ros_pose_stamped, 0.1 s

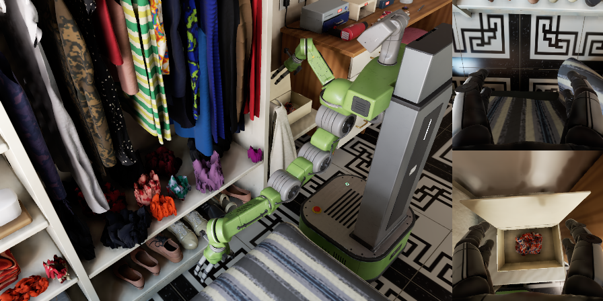R 668 -190 232, 54 -3 -84, -5 -100 0, 126, tips 18 -71 146, 18 71 147, -18 72 147, -18 -71 147. L 143 773 15, 19 0 -98, 0 -100 0, 126, tips 18 74 147, 18 -74 147, -18 -74 147, -18 74 147. Camera -544 1252 1262, 59 -49 -64, -67 -75 -5
right_pose: {position: {x: 0.6675, y: -0.1899, z: 0.2320}, orientation: {x: 0.959, y: -0.023, z: 0.283, w: 0.007}}
right_gripper: {position: 0.1257}
right_thumb: {thumb_x: 0.0182, thumb_y: -0.0707, thumb_z: 0.1465}
right_index: {index_x: 0.0184, index_y: 0.0710, index_z: 0.1466}
right_middle: {middle_x: -0.0184, middle_y: 0.0715, middle_z: 0.1466}
right_ring: {ring_x: -0.0184, ring_y: -0.0713, ring_z: 0.1469}
left_pose: {position: {x: 0.1428, y: 0.7728, z: 0.0148}, orientation: {x: -0.995, y: 0.000, z: -0.098, w: 0.001}}
left_gripper: {position: 0.1261}
left_thumb: {thumb_x: 0.0184, thumb_y: 0.0740, thumb_z: 0.1466}
left_index: {index_x: 0.0184, index_y: -0.0741, index_z: 0.1465}
left_middle: {middle_x: -0.0184, middle_y: -0.0741, middle_z: 0.1465}
left_ring: {ring_x: -0.0184, ring_y: 0.0740, ring_z: 0.1466}

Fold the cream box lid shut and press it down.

right_pose: {position: {x: 0.6976, y: -0.1895, z: 0.2725}, orientation: {x: 0.956, y: -0.027, z: 0.292, w: 0.009}}
right_gripper: {position: 0.1255}
right_thumb: {thumb_x: 0.0180, thumb_y: -0.0711, thumb_z: 0.1472}
right_index: {index_x: 0.0184, index_y: 0.0709, index_z: 0.1467}
right_middle: {middle_x: -0.0184, middle_y: 0.0714, middle_z: 0.1467}
right_ring: {ring_x: -0.0184, ring_y: -0.0714, ring_z: 0.1469}
left_ring: {ring_x: -0.0184, ring_y: 0.0741, ring_z: 0.1465}
